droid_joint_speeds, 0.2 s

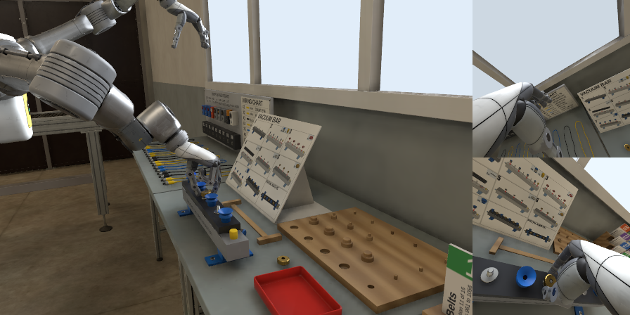R joints 29 85 -64 134 23 -74 109, 500 -416 94, 1 2 -100, 83 -56 0, 12, tips 15 30 134, 17 68 135, 7 48 68, -11 47 60. L joints 110 37 -68 70 -102 89 -123, 674 -30 505, 0 0 -100, -100 0 0, 104, tips 9 10 133, 25 -112 135, 6 -113 135, -11 -113 131. Torso joints 766. Camera 85 -1242 415, 51 82 -24, 84 -54 -5

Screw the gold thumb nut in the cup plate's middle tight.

[0.24, -0.41, 0.05, -0.03, 0.50, -1.17, 0.93, 1.00, 0.000, 0.000, 0.000, 0.000, 0.009, 0.004, 0.000, 0.000, 0.000, 0.000, 0.000, 0.000, 0.00, 0.01, 0.00, 0.01, 0.00, 0.00, 0.01, 0.00, 0.000, 0.000, 0.000, 0.000, 0.000, 0.000, 0.000, 0.000, 0.000, 0.000, 0.000, 0.000, 0.001]
